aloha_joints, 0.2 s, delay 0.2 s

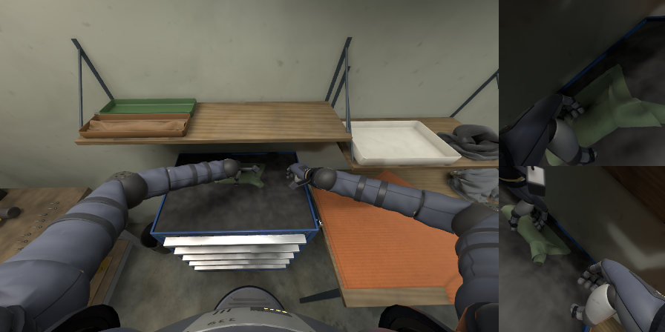R joints 57 52 -86 103 25 -42 59, 567 -189 1047, 15 5 -99, 94 30 15, 38, tips 15 21 124, 21 73 126, 4 73 125, -12 73 121, -27 75 109. L joints 64 18 -96 71 30 -54 77, 636 61 986, 2 0 -100, -100 0 -2, 65, tips 15 -6 124, 21 -87 125, 4 -87 125, -12 -87 122, -27 -88 110. Torso joints 936. Base. Head 0 49. Camera 129 0 1645, 66 0 -75, 0 -100 0
[1.114, 0.318, -1.670, 1.236, 0.517, -0.941, 1.349, 0.68, 0.015, -0.006, 0.124, 0.021, -0.087, 0.125, 0.004, -0.087, 0.125, -0.012, -0.087, 0.122, -0.027, -0.088, 0.110, 0.997, 0.902, -1.496, 1.795, 0.434, -0.725, 1.036, 0.39, 0.015, 0.021, 0.124, 0.021, 0.073, 0.126, 0.004, 0.073, 0.125, -0.012, 0.073, 0.121, -0.027, 0.075, 0.109, 0.936, 0.000, 0.000, 0.000, 0.001, 0.849]

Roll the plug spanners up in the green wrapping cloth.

[1.099, 0.310, -1.671, 1.214, 0.505, -0.925, 1.351, 0.68, 0.015, -0.006, 0.124, 0.021, -0.087, 0.125, 0.004, -0.087, 0.125, -0.012, -0.087, 0.122, -0.027, -0.090, 0.110, 0.997, 0.902, -1.496, 1.795, 0.434, -0.725, 1.036, 0.39, 0.015, 0.021, 0.124, 0.021, 0.073, 0.126, 0.004, 0.073, 0.125, -0.012, 0.073, 0.121, -0.027, 0.076, 0.109, 0.936, 0.000, 0.000, 0.000, 0.001, 0.848]
